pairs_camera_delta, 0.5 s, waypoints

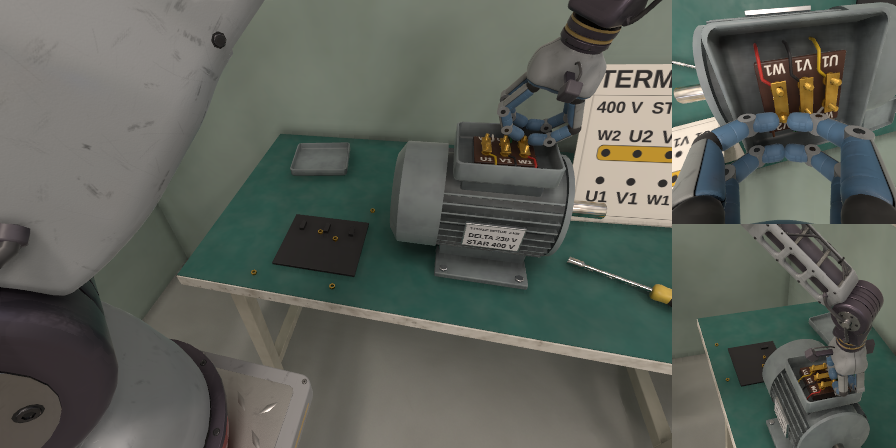R 307 -147 579, -9 60 80, -93 -33 15, 7, tips 19 -12 131, 18 11 132, -18 8 130, -18 -7 130. Base. Camera 535, -7 -73 -68

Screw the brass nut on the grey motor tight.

position x=+0 y=+0 z=+0 grip=+6 thumb thumb_x=+0 thumb_y=-2 thumb_z=+0 index index_x=+0 index_y=+4 index_z=+0 middle middle_x=+0 middle_y=+5 middle_z=+0 ring ring_x=+0 ring_y=-6 ring_z=+0 | base forward=+0 left=+0 turn_left=+0.0
